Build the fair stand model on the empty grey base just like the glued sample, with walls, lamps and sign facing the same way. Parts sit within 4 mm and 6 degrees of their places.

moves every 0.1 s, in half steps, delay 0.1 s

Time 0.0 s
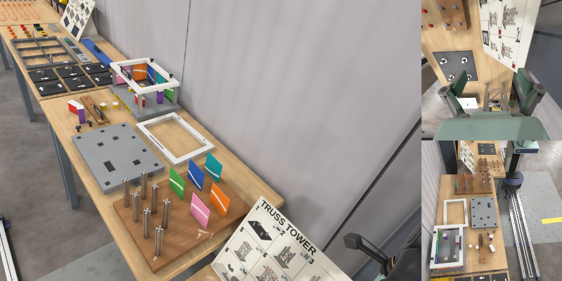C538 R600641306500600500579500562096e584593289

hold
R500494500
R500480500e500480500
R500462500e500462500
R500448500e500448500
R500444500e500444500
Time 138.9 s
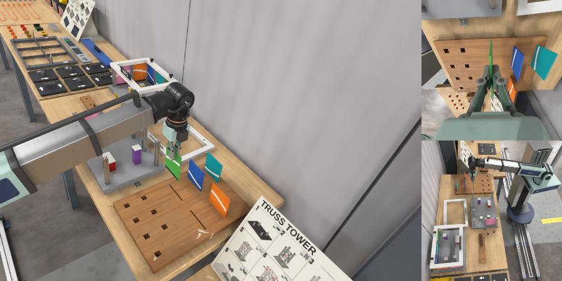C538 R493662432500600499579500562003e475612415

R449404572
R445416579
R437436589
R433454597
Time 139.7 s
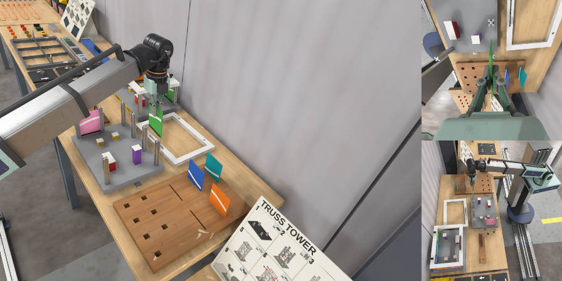C538 R472641461500600499579500562003e458592441

R482534524
R493528511
R498516501
hold
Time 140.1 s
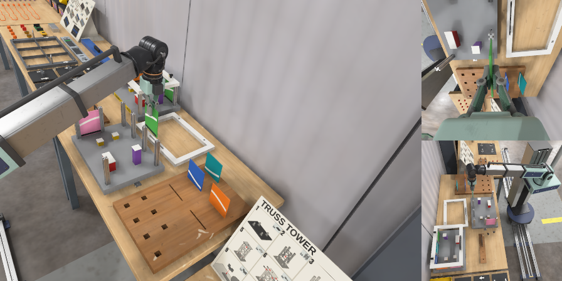C538 R469646466500600499579501562003e454596447

R500502500
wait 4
R500502500
R500506500
R500510500
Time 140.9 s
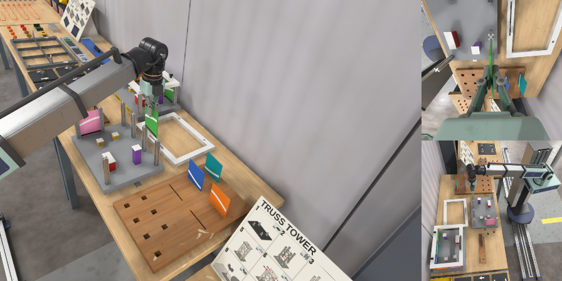C538 R469647466500600500579500562003e454597447

R500514500
R500516500
R500516500
hold
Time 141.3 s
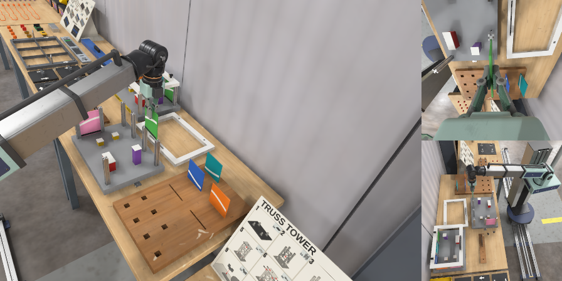C538 R469649466500600500579501562003e454598447

R500506500
hold
hold
hold
R500526500
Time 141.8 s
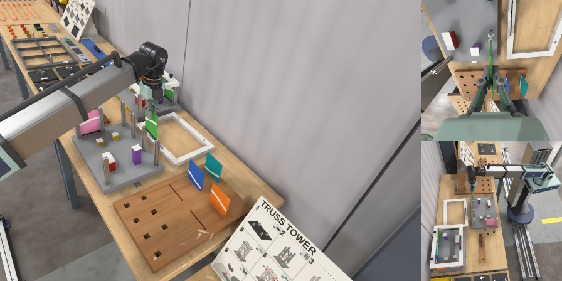C538 R469651466500600500579500562003e454600447

R500554500
R500578500
R500586500
R500590500
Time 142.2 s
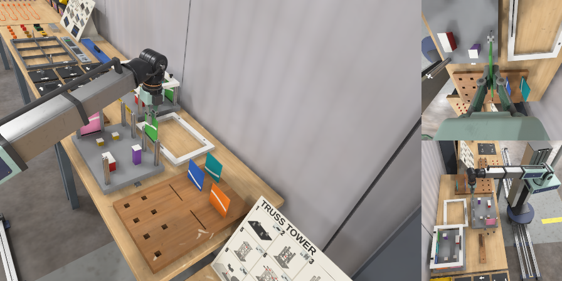C538 R469658466500600499579501562003e454606447

R500590500
R500578500
R498564500
R500544500
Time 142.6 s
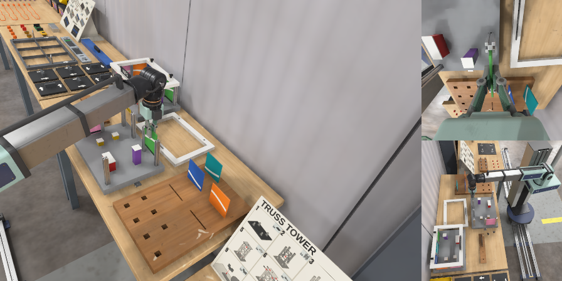C538 R469673466500600499579501562003e454620446

R500532500
R500516500
hold
hold
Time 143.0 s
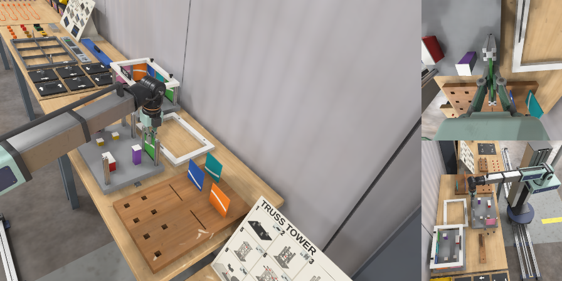C538 R469680466500600500579501562003e454625446

R500502500500500500518
hold
hold
hold
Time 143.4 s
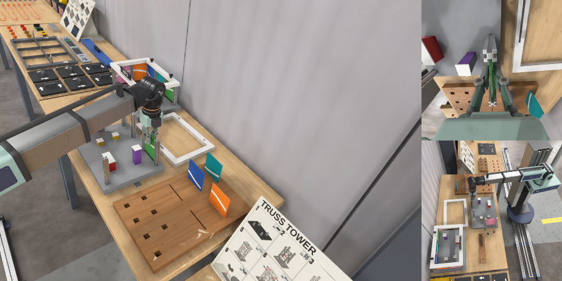C538 R469680466500600500579500562021e454626446

R500494500
R500464500
R502428499
R513410489
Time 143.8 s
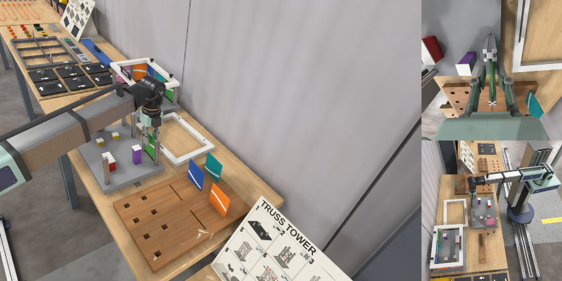C538 R469677466500600500579500562024e454621446

R529416476
R555444452
R579472433
R596492419
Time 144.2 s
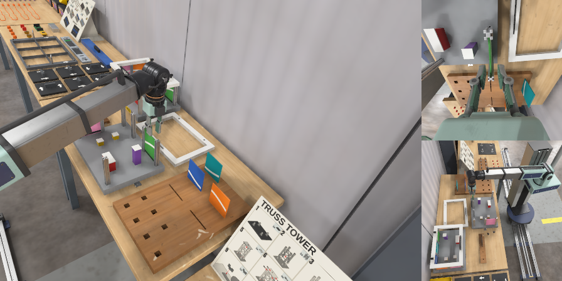C538 R473665462500600500579500562024e457612443

R604500413
R607502411
R607502411
R607502411
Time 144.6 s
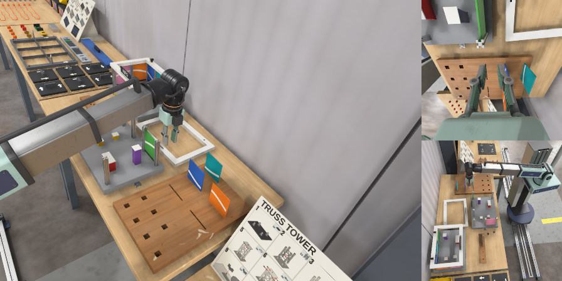C538 R490663448500600500579500562024e473611431

R605504411
R605502411
R605502411
R607502411
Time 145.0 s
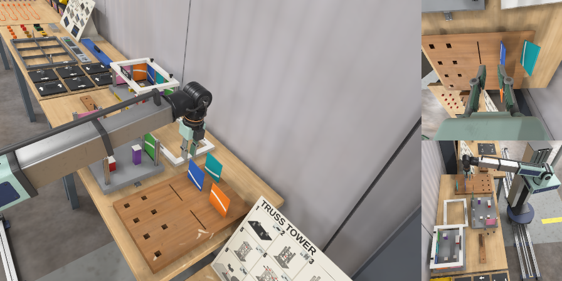C538 R509664432499600500579500562024e489612417

R607504411
R602506414
R594512420
R571530439
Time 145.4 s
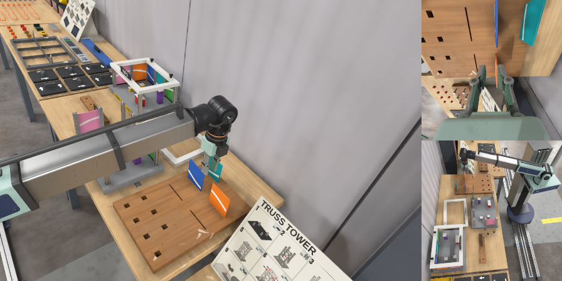C538 R527665417499600500579500562024e506612405

R547546462
R523548483
R510534494
R503518497
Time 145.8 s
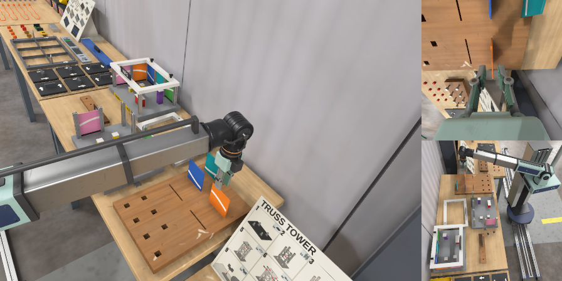C538 R537671409499600500579501562024e515617398

hold
hold
hold
hold
hold
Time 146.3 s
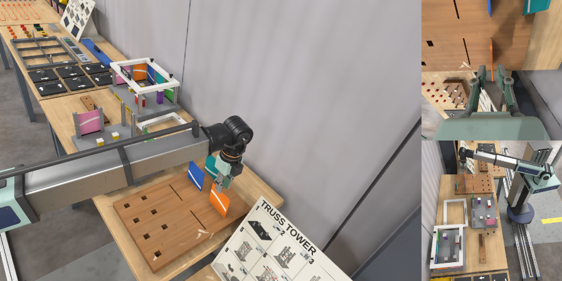C538 R537673408500600500579500562024e515619397

hold
R500518502
R500538502
R500556500
R500560500
R500548500
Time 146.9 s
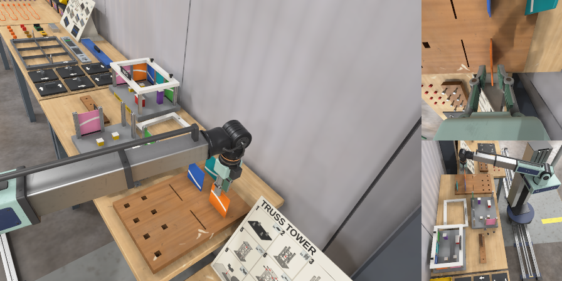C538 R537680409500600500579500562024e515626397

R500532500
R500514500
hold
hold
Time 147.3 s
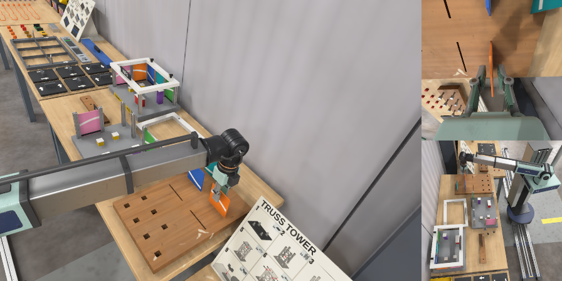C538 R537685409500600500579500562024e515630397

R500500500500500500476
hold
hold
hold
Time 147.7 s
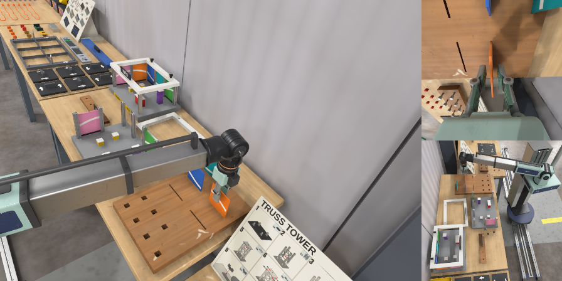C538 R537685409500600500579500562006e515630397

hold
hold
R500498500
R500492500
R500484500
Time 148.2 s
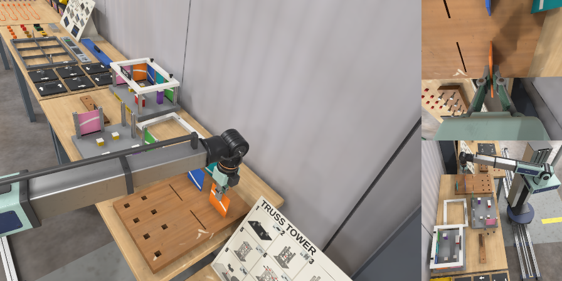C538 R537685409500600500579500562003e515630397

R500472500
R500462500
R500458500
R500464500
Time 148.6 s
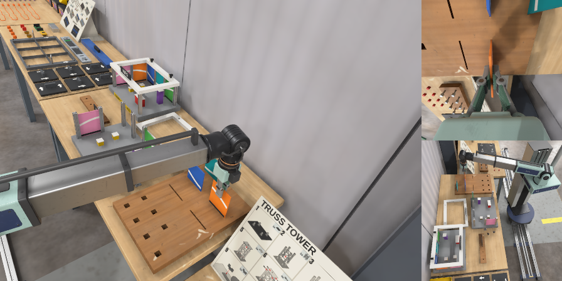C538 R537680409500600500579500562003e515626397

R500478500
hold
hold
hold
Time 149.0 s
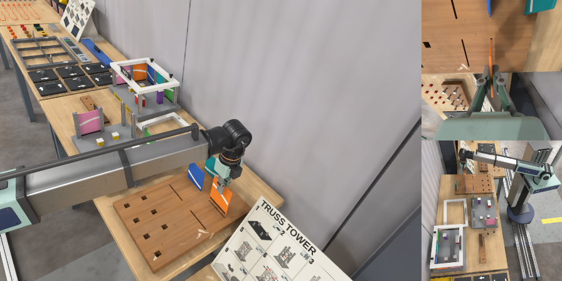C538 R537676409500600500579500562003e515622397

R473486516500490500500
R444470534500480500500
R415454553500470500500
R405448561500468500500
R402448564500466500500
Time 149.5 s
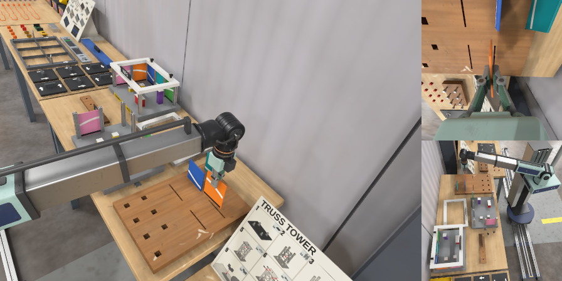C538 R530672413500600500572500569003e508619401

R399446566502466500500
R399446568502464500500
R401446568502464500500
R402446570500464500500
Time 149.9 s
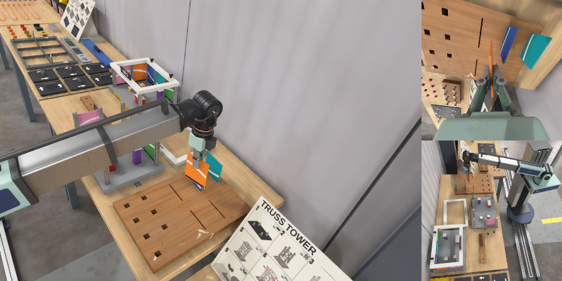C538 R512663424500600500557500582003e492611410

R402446572500464500500
R404444573500464502500
R404446573500466502500
R405448575500466502500
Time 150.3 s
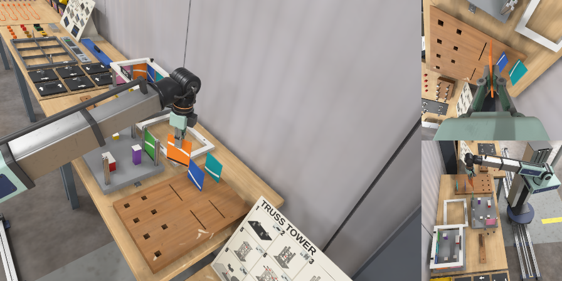C538 R495653437501600500537500593003e476602421

R403454577500464500500
R402464579500462500500
R402476581502462500500
R403486585501462502500
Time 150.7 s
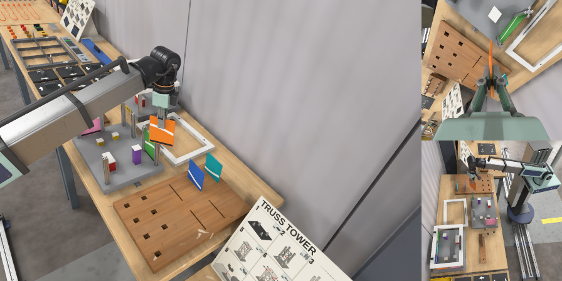C538 R478645450501600500517500599003e462595433

R402490587500462502500
R402490589500462500500
R401492591500462500500
R403492591502460500500
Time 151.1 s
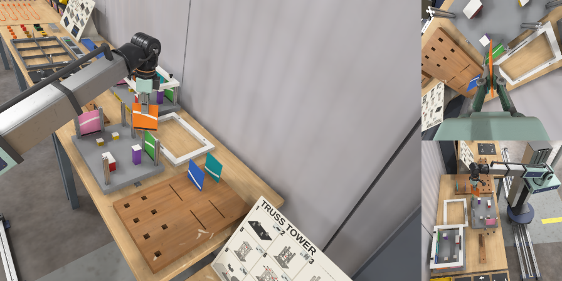C538 R461643465500600499494501600003e447593446

R405492592502460500500
R407492592502462500500
R408490595500462500500
R408490595500462502500
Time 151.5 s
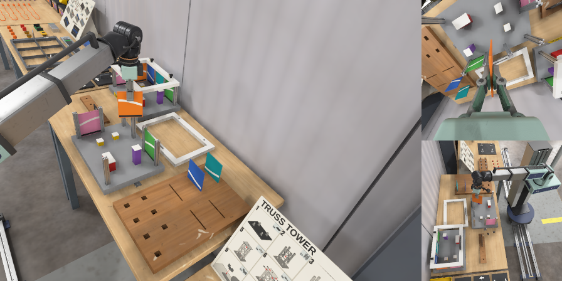C538 R445641481501600500470500595003e433592460

R410492597500462502500
R413496594500462500500
R421502587502466500500
R440520567502474500500
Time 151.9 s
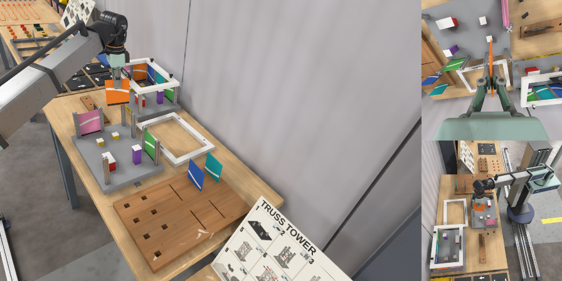C538 R429640497500600500449501586003e419590475

R460536546502482500500
R480538524
R491528510500496500500
R500514502
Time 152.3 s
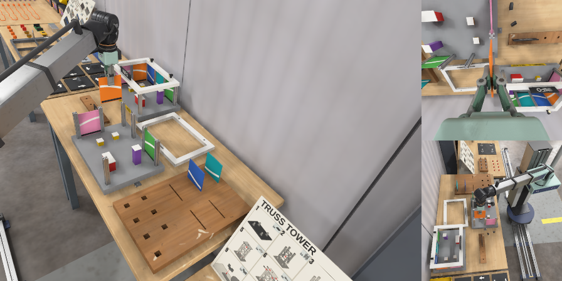C538 R420645507500600500438500579003e412594484

R500508500
hold
hold
hold
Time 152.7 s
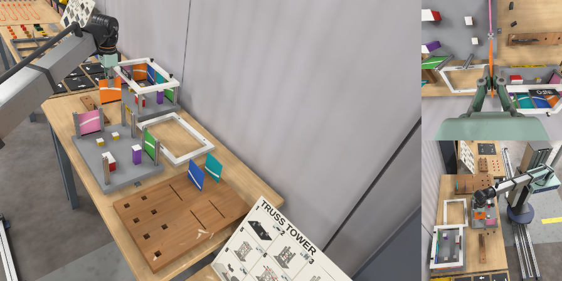C538 R420647507500600500438500579003e412596484

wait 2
R500504500
R500508498
R500512498
R500512500
R500514500
